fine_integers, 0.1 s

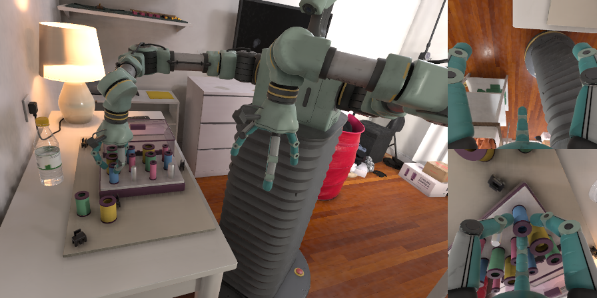R 538 -332 111, 4 -10 -99, -21 -97 9, 29, tips 0 -23 146, 19 11 146, -21 11 146. L 443 93 268, 0 0 -100, 0 -100 0, 142, tips 0 82 147, 71 -41 147, -71 -41 147. Base. Camera 950 280 553, -77 -46 -45, -56 81 14
53847,-33208,11076,30286,-3148,752,2926,0,-2270,14635,1864,1065,14630,-2082,1139,14616,44339,9264,26797,-31399,0,37,14210,0,8201,14657,7109,-4105,14653,-7109,-4105,14653,0,0,0

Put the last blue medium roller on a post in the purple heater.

54260,-33205,13731,30270,-3348,724,4595,0,-3097,14632,2608,1478,14628,-2682,1553,14615,44305,9288,26824,-31410,-1,12,14210,0,8202,14656,7109,-4105,14653,-7109,-4105,14653,3,1,-1
